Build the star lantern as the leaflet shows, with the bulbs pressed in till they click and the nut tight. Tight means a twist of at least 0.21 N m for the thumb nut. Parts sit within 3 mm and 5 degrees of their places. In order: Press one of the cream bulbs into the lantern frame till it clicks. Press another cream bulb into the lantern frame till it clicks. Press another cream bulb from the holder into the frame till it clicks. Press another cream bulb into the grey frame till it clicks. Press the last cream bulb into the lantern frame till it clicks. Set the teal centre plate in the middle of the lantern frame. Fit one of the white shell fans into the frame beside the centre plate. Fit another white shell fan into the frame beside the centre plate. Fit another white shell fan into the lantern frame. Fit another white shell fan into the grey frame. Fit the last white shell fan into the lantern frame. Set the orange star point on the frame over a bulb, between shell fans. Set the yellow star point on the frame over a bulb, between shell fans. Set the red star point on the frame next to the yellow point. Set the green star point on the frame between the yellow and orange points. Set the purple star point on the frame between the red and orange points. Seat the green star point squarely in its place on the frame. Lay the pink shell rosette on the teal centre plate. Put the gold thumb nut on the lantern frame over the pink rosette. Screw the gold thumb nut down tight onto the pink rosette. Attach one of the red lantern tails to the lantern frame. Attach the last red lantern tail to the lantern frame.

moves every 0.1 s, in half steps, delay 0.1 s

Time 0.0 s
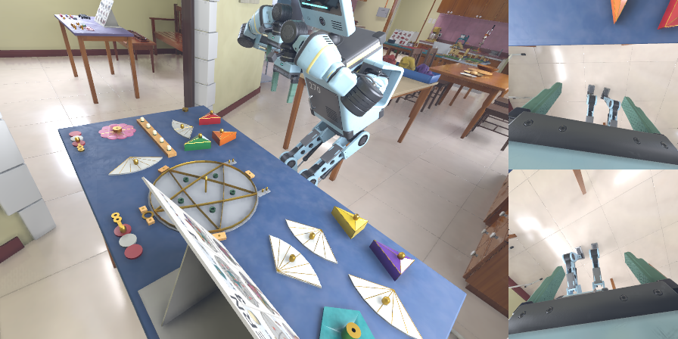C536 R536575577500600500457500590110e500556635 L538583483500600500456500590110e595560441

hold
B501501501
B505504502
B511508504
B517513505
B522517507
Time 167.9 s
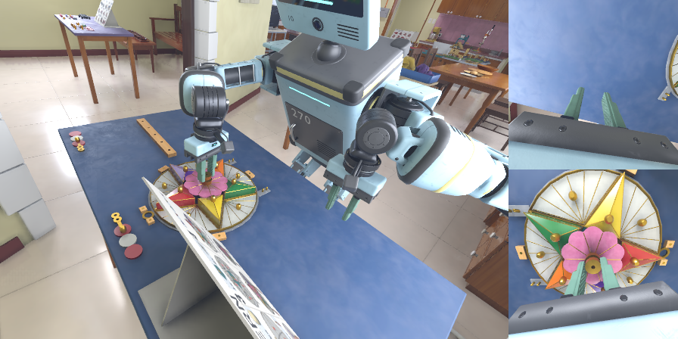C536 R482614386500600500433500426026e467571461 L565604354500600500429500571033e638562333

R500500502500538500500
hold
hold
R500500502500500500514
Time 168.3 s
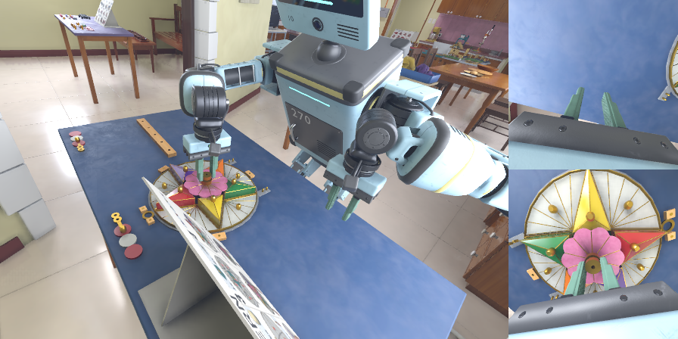C536 R482614386500600500415500447026e467572461 L565604354500600500429500571033e638562333

R500500500500500500510
hold
hold
R500500500500492500500
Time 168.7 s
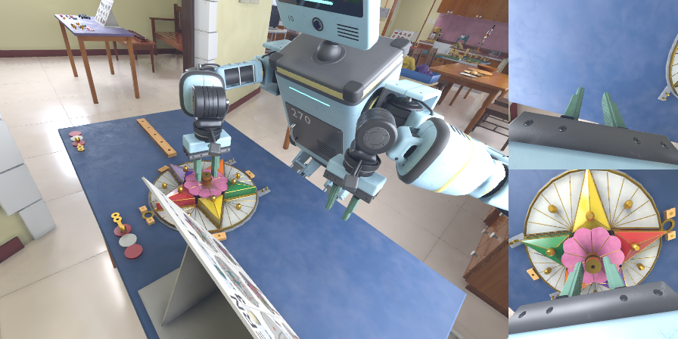C536 R482614387500600500415500447036e467572461 L565604354500600500429500571033e638562333

R500500500500454500500
R500500500500414500500
R500500500500398500500
R500498500500396500500
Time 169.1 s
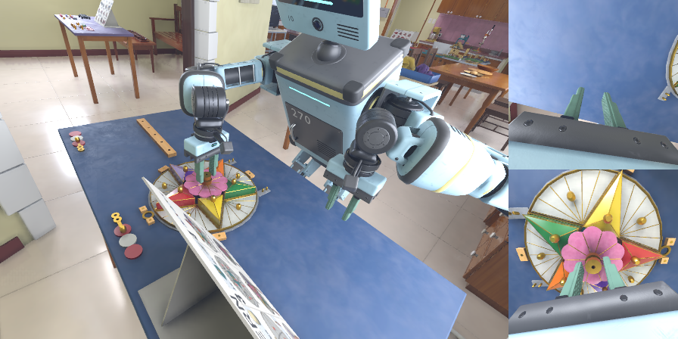C536 R482614386500600500446500416036e467571461 L565604354500600500429500571033e638562333

R500500500500396500500
R500500500500396500500
R500500500500394500500
R500500500500394500500
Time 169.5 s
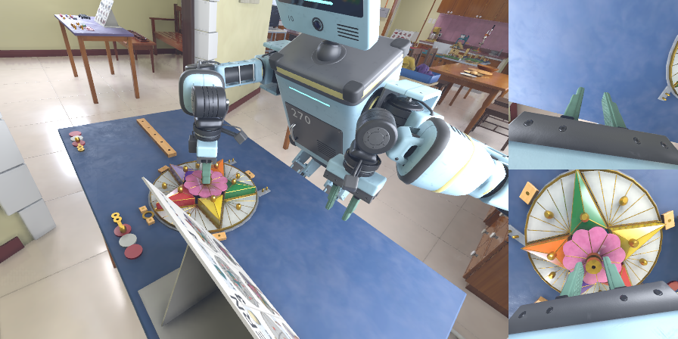C536 R482614386500600500523500403036e466570461 L565604354500600500429500571033e638562333

R500500500500394500500
R500500498500396500500
R500500498500396500500
R500500500500396500500
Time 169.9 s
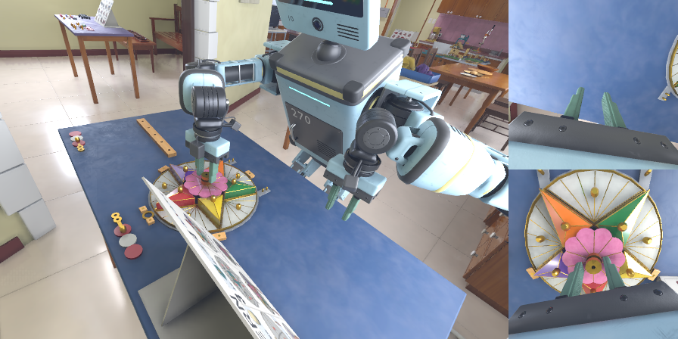C536 R483614386500600500586500449036e466568461 L565604354500600500429500571033e638562333

R500500500500396500500
R500500500500394500500
R500500500500396500500
R500500500500394500500
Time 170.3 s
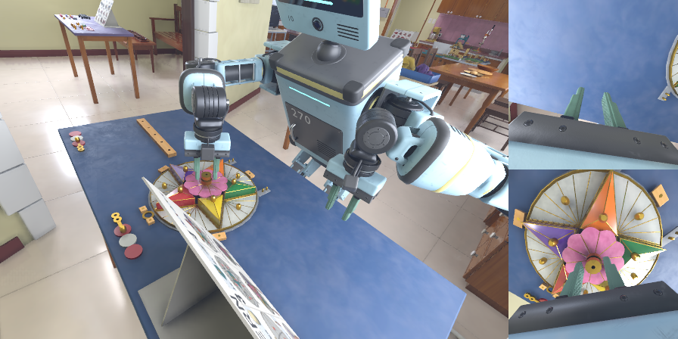C536 R483614386500600500596500527036e466567461 L565604354500600500429500571033e638562333

R500500500500394500500
R500500500500396500500
R500500500500394500500
R500500500500394500500
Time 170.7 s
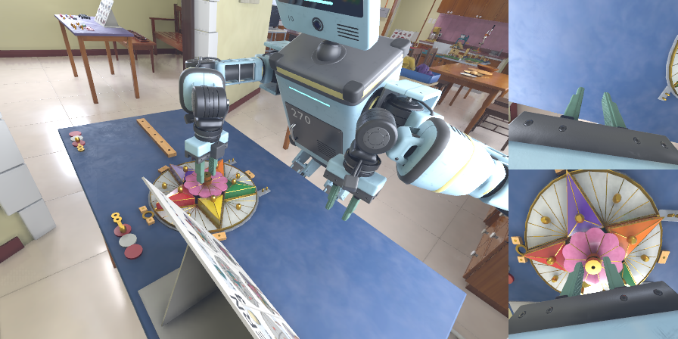C536 R483614386500600500547500588036e466567461 L565604354500600500429500571033e638562333

R500500500500396500500
R500500500500396500500
R500500500502394500500
R500500500502394500500
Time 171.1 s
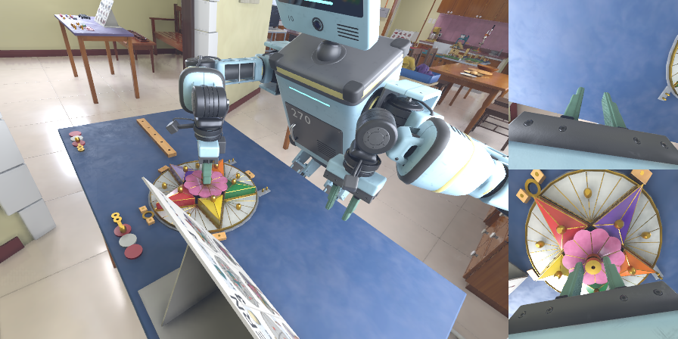C536 R482614386500600500469500595036e466566462 L565604354500600500429500571033e638562333

R500500498500396498500
R500500500500404498500
R500500500500440500500
hold
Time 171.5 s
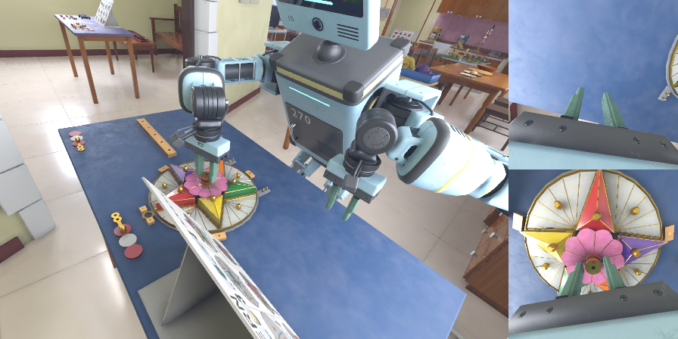C536 R483614386501600500413500550036e466565461 L565604354500600500429500571033e638562333

hold
R500500500500500500500
hold
R500500500500500500464
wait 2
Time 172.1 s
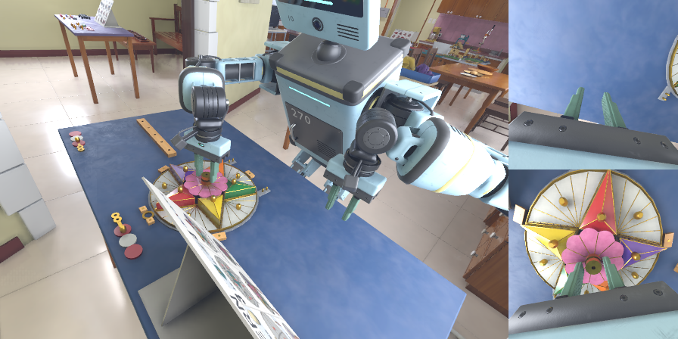C536 R483614386500600500411500547029e466565461 L565604354500600500429500571033e638562333

hold
R500500500500508500500
R500500500500544500500
R500500502500584500500
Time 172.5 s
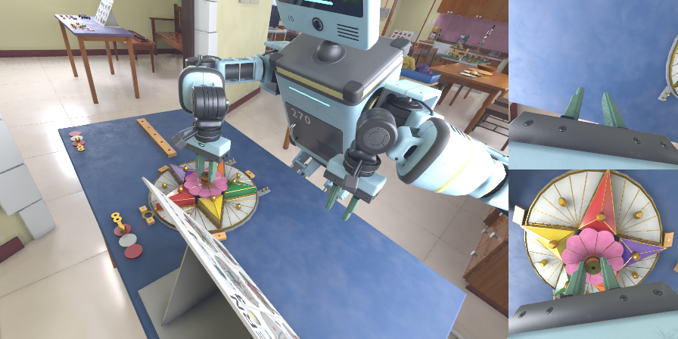C536 R483614386500600500413500549026e466565461 L565604354500600500429500571033e638562333

R500500502500600500500
R500500500500604500500
R500500500500604500500
R500500500500604500500
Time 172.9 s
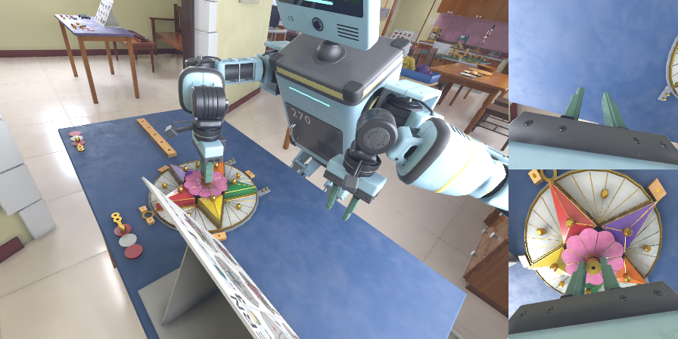C536 R482614386500600500465500594026e466566461 L565604354500600500429500571033e638562333

R500498500500604500500
R500498500500602500500
R500498500500604500500
R500498498500604500500
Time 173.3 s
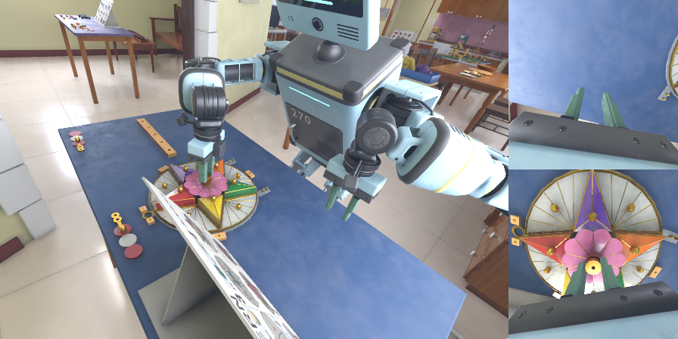C536 R482614386500600500543500590026e466567461 L565604354500600500429500571033e638562333

R500498498500604500500
R500498498500604500500
R500498498500604500500
R500498498500604500500
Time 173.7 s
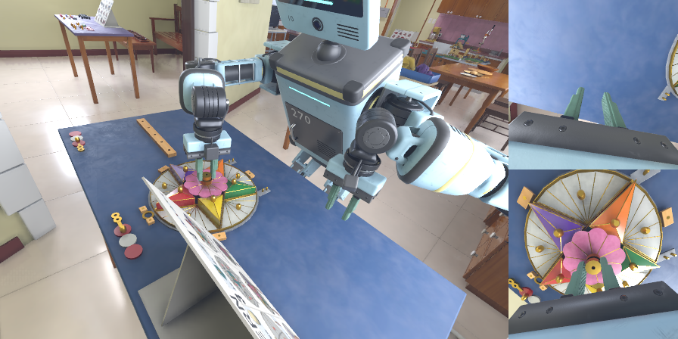C536 R483614386500600500594500533026e466568461 L565604354500600500429500571033e638562333

R500498498500604500500
R500498498500604500500
R500498498500604500500
R500498498500604500500
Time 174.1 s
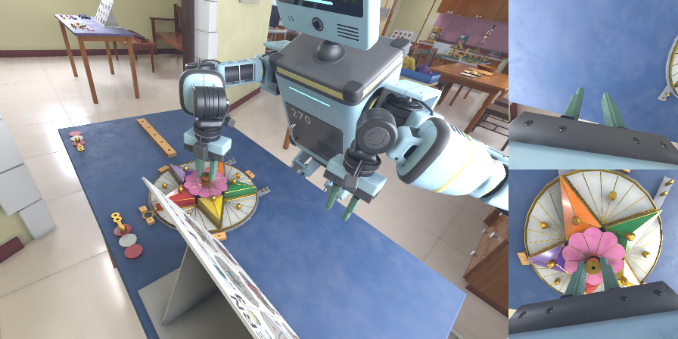C536 R483614386500600500589500455026e466569461 L565604354500600500429500571033e638562333

R500498500500604500500
R498500500500602500500
R498500500500594500500
R498500500500584500500
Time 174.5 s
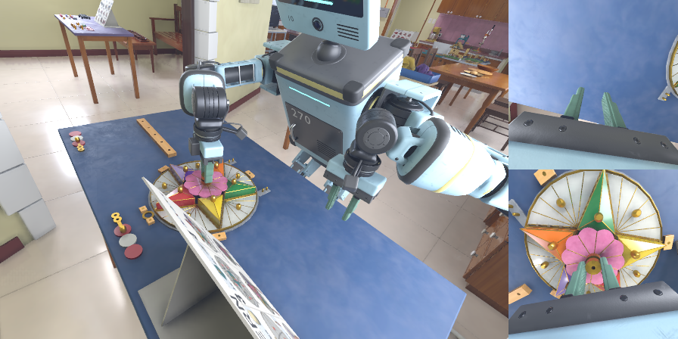C536 R483614386500600500531500405026e467570461 L565604354500600500429500571033e638562333

R498500500500574500500
R498500500500564500500e498496502
R498500500500552500500
R498500500500544500500
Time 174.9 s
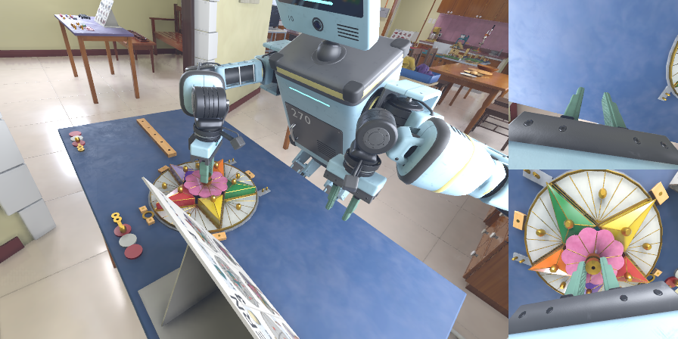C536 R483614386500600500475500403026e467570461 L565604354500600500429500571033e638562333

R498500502500536500500
R498500502500530500500
R498500502500524500500
R498500502500520500500
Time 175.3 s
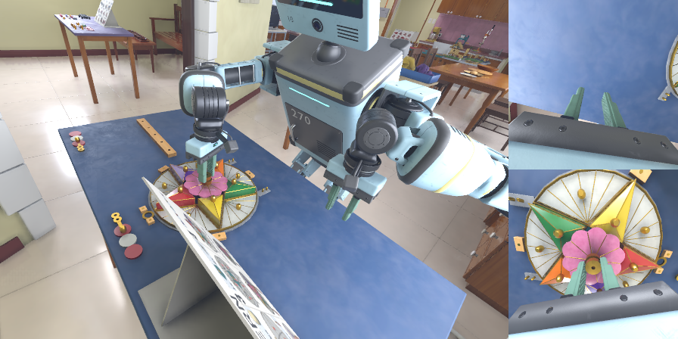C536 R483614386500600500449500414026e467571461 L565604354500600500429500571033e638562333

R498500502500512500500
hold
hold
R498500502500502500522
